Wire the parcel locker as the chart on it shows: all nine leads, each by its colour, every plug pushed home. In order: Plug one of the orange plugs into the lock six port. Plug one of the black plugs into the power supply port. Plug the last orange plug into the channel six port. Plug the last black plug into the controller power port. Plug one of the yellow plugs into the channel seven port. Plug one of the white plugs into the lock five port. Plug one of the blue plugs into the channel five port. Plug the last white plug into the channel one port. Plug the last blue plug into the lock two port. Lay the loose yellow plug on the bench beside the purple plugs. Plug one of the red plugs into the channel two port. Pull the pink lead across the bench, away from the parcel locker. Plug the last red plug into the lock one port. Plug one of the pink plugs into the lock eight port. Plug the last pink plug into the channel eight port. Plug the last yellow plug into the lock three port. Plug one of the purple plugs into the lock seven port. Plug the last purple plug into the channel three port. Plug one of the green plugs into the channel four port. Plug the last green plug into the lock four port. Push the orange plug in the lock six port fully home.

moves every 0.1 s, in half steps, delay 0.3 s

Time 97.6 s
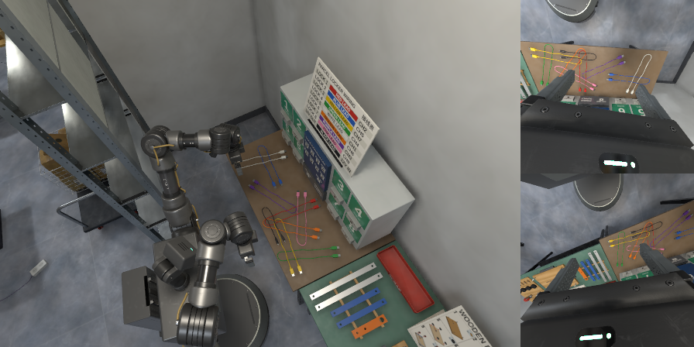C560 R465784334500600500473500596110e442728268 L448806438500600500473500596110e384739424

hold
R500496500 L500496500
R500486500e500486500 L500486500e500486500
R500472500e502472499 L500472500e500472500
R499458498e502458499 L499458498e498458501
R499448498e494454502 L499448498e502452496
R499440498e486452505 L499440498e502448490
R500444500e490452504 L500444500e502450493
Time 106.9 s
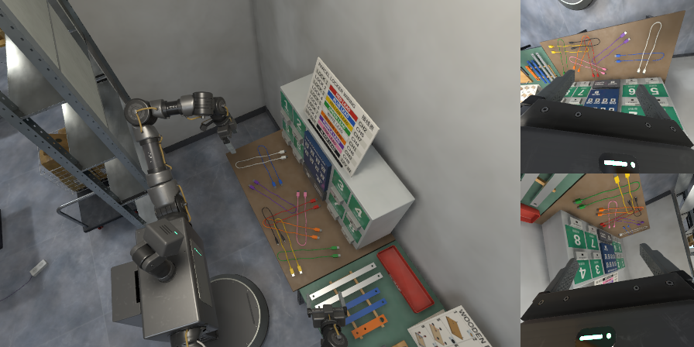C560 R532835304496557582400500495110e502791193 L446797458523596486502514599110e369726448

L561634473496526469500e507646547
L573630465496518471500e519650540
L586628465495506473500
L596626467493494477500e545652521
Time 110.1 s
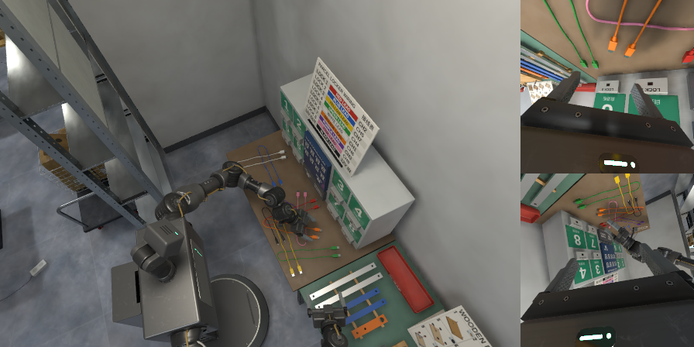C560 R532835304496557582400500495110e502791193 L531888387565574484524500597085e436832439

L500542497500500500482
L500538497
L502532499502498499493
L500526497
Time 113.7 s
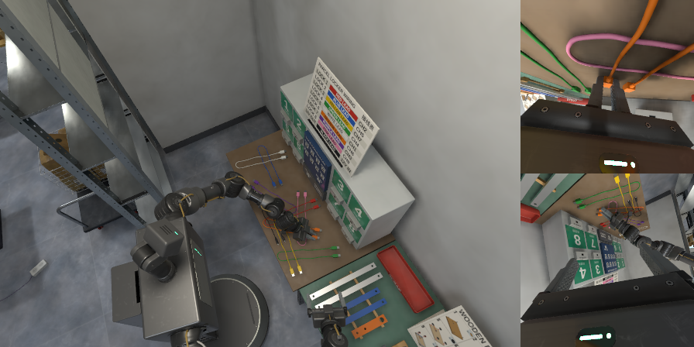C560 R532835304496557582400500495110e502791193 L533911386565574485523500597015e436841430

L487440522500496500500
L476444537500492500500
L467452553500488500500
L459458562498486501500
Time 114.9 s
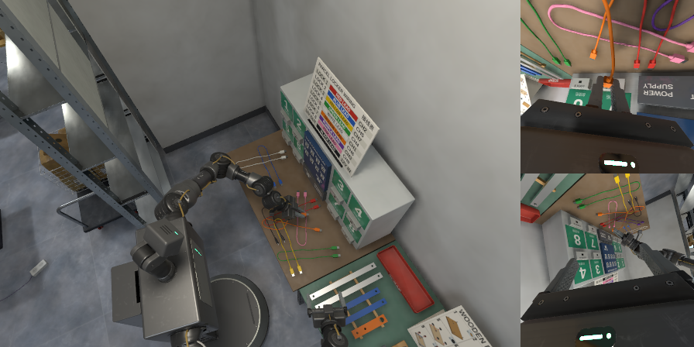C560 R532835304496557582400500495110e502791193 L519886409567574496505500600015e421827451

L469486577500486500500
L473496582500486500500
L477500586500484500500
L476508588501484502500e465474517
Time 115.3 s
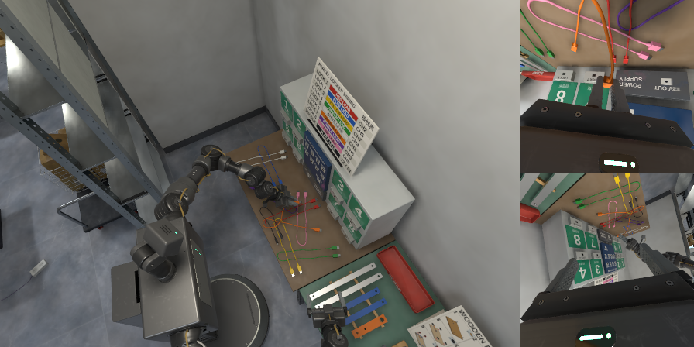C560 R532835304496557582400500495110e502791193 L511880423567574503495500600015e411820457

L476508588500486500500
L477510586500486500500
L477510586500486500500
L477510586500486500500
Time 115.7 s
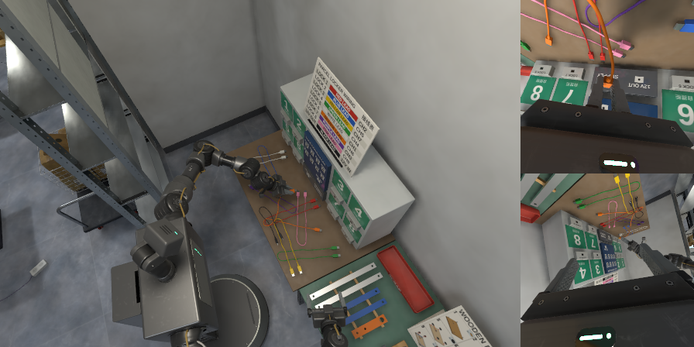C560 R532835304496557582400500495110e502791193 L507879437566574509486500599015e403816461

L476508588500486500500
L477504589500484500500
L476504588500484500500
L477510586502486499500
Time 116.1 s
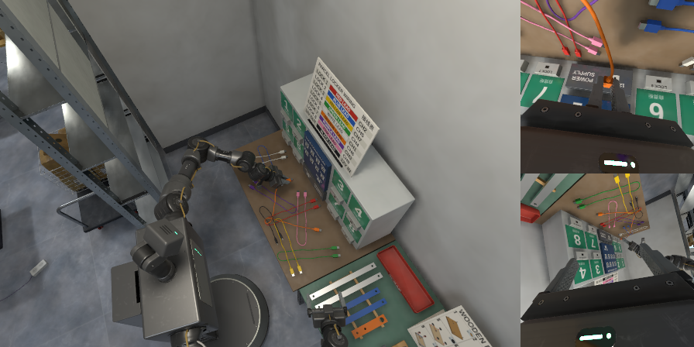C560 R532835304496557582400500495110e502791193 L502882456565574516476500597015e397812463

L482518582502488499500
L491530577502490499500
L502542570500490500500e520516493
L512550559
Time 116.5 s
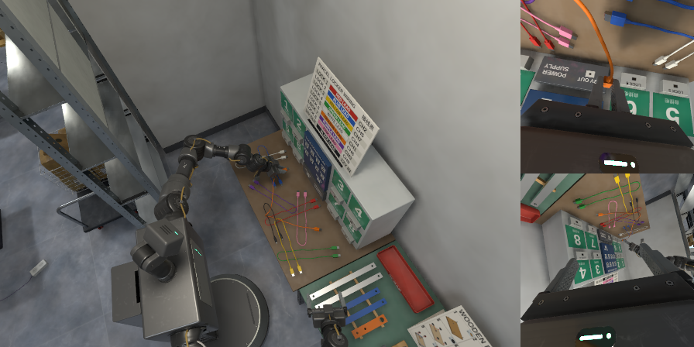C560 R532835304496557582400500495110e502791193 L497883473563574522466500594015e394810464

L519550552502494499500
L520546544
L517540538502496499500
L512530529
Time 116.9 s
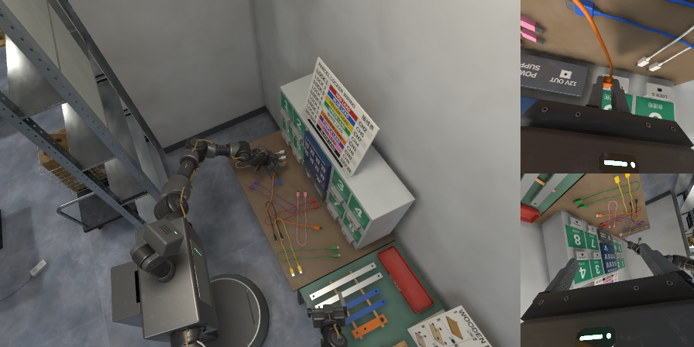C560 R532835304496557582400500495110e502791193 L497889485562574526461501592015e397813463

L508522522
L505514514502498499500
L504508510
hold
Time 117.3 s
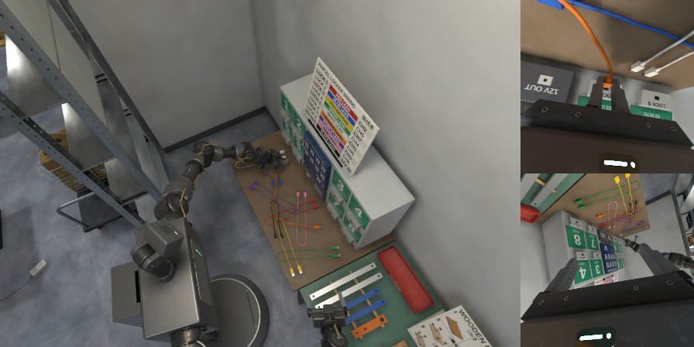C560 R532835304496557582400500495110e502791193 L500898494562574528459500591015e403819459

L501500502
hold
hold
hold
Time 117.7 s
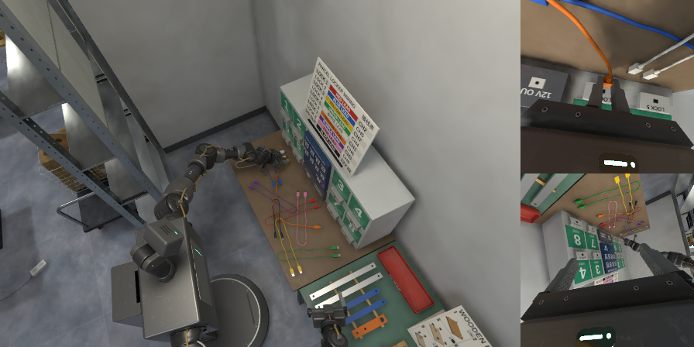C560 R532835304496557582400500495110e502791193 L501901497562573529458500591015e405820458

L501498502
L505496503
L512496505
L519496507501500502500
L522496507
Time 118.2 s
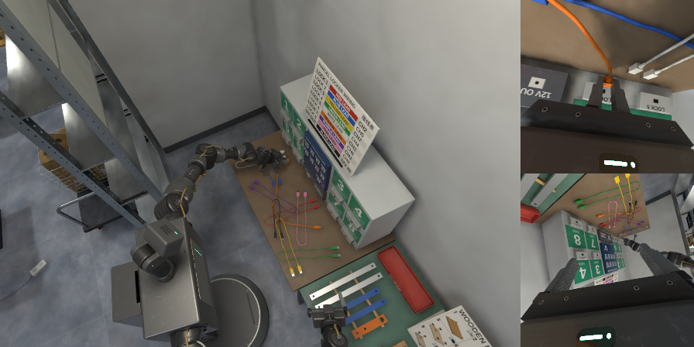C560 R532835304496557582400500495110e502791193 L501901497562573529458500591015e406820458

L521496506
L517494507
L515496505
L511496504
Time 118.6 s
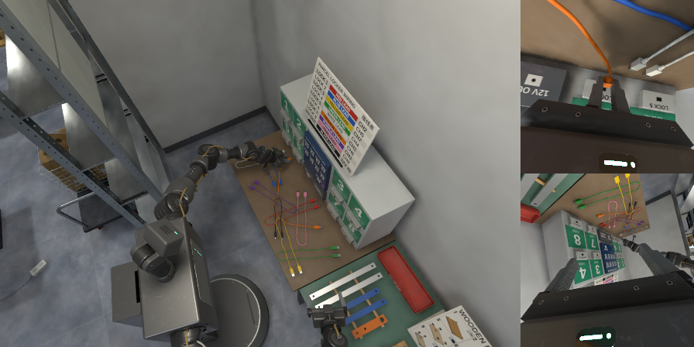C560 R532835304496557582400500495110e502791193 L504900498562573529458499591015e409821457

L507498502
hold
hold
hold
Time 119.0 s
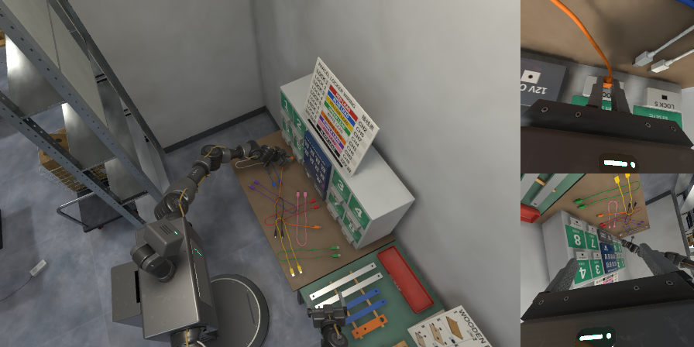C560 R532835304496557582400500495110e502791193 L508899499562573529458499591015e413821456

hold
hold
hold
hold
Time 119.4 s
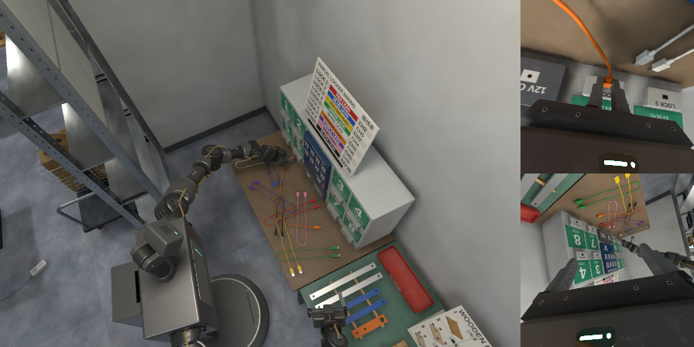C560 R532835304496557582400500495110e502791193 L508899499562573529458499591015e413821456

hold
L501500502
hold
L501502502
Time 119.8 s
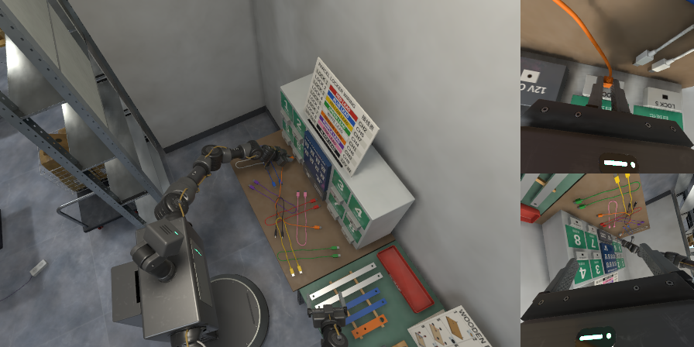C560 R532835304496557582400500495110e502791193 L508899499562573529458499591015e413821456

L501502502
hold
hold
L500500500
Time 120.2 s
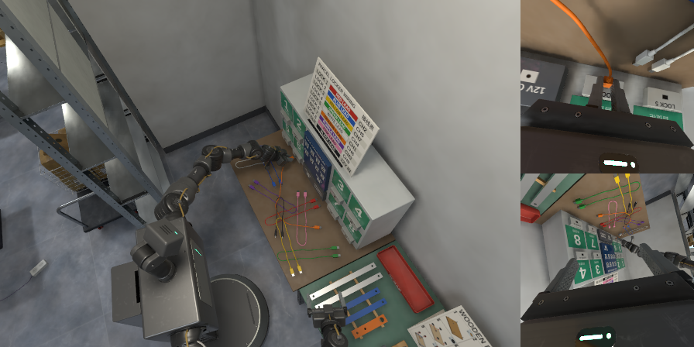C560 R532835304496557582400500495110e502791193 L508899500562573529458499591015e413821456

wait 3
L502500499
L503500497502500499500
L504502499
L504502502
hold
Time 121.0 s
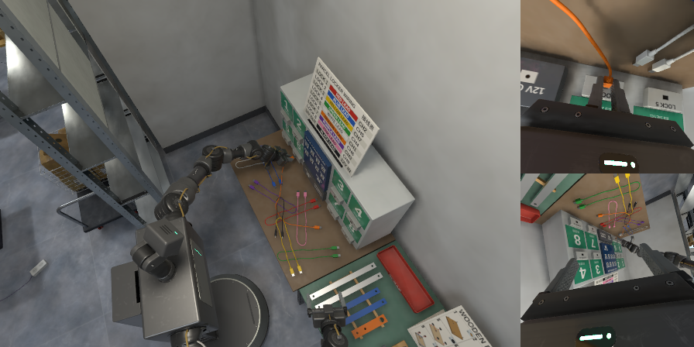C560 R532835304496557582400500495110e502791193 L508900500562573529458499591015e414821456

L504500502
L504500502
L506500500
L504500502
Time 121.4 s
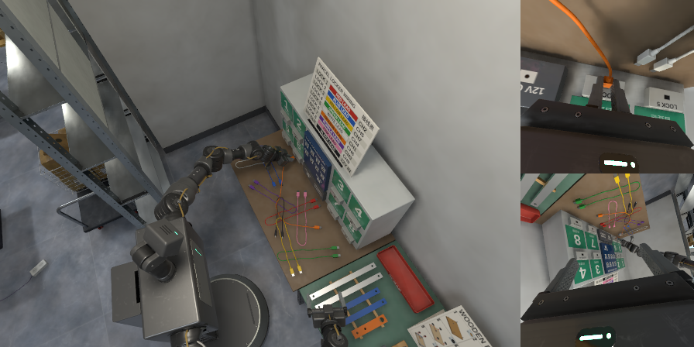C560 R532835304496557582400500495110e502791193 L509900500562573530458499591015e415822455

hold
hold
L505500503
L508500503
L510500505
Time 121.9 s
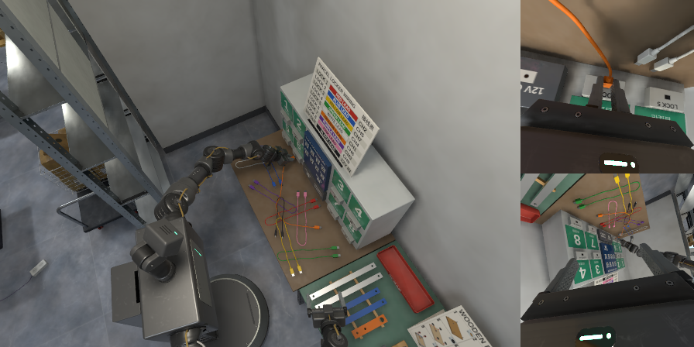C560 R532835304496557582400500495110e502791193 L509900500562573530458499591015e415822455

L510500505
L510500505
L512500505
L512502505
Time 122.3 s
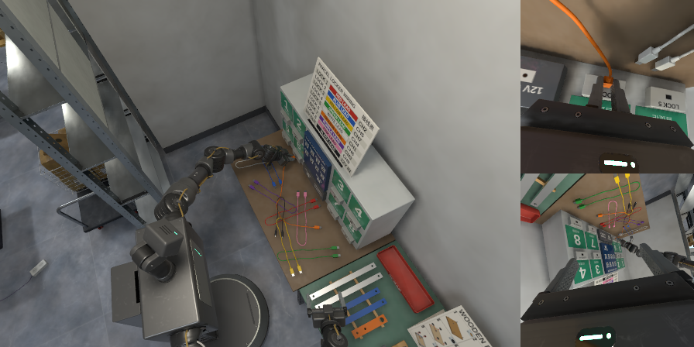C560 R532835304496557582400500495110e502791193 L510900500562573529458499591015e416822455

L514502507
hold
L512502505
hold
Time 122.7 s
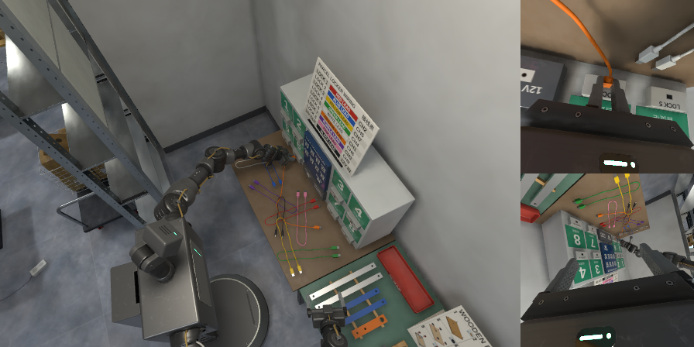C560 R532835303496557582400500495110e502791193 L510900501562573529458499591015e418822454

hold
hold
L508502503
L511502504
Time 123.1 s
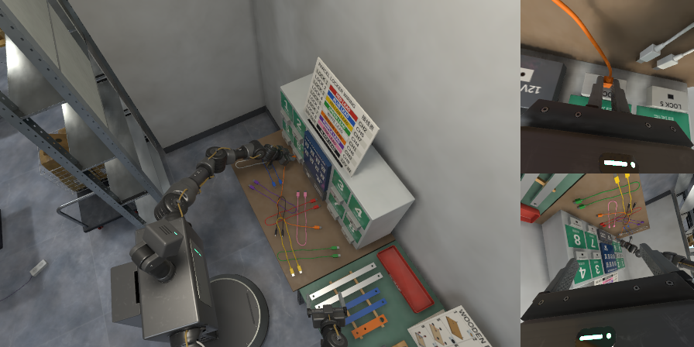C560 R532835304496557582400500495110e502791193 L511900501562573530458499591015e419822454

L512502505
L512502505
L512502505
hold
hold
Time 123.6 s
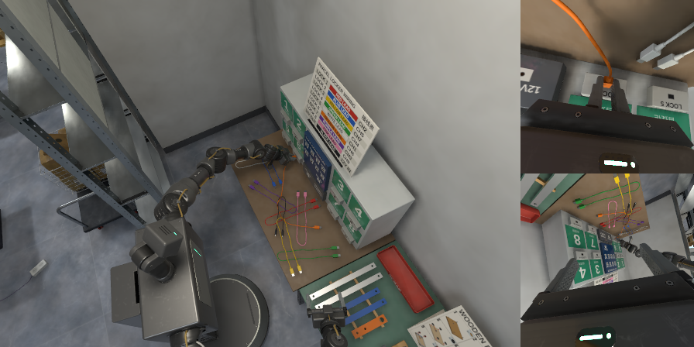C560 R532835303496557582400500495110e502791193 L511900501562573529458499591015e419822454

L517502507
L518502508
hold
hold
L518502508
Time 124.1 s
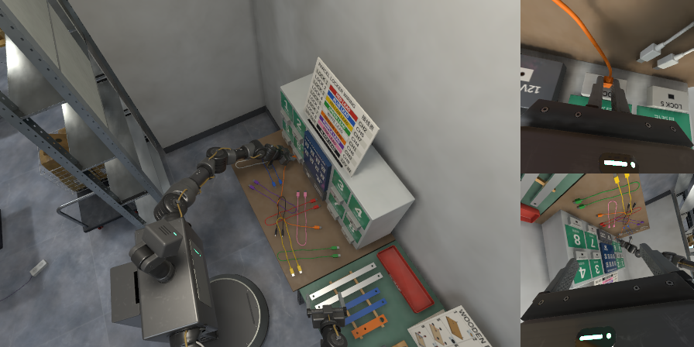C560 R532834303496557582400500495110e502791193 L511900501561574529458499591015e420822454

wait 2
L514502507
L511502504
L506502500
L502502499
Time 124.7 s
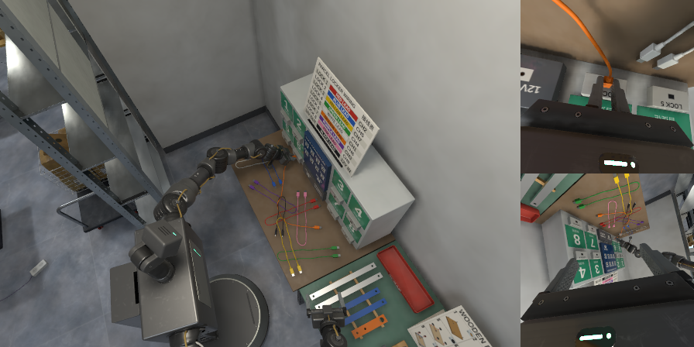C560 R532834303496557582400500495110e502791193 L511900501561574529458499591015e420822453

L497502497
L496502495499500498500
L495500494
L493500492
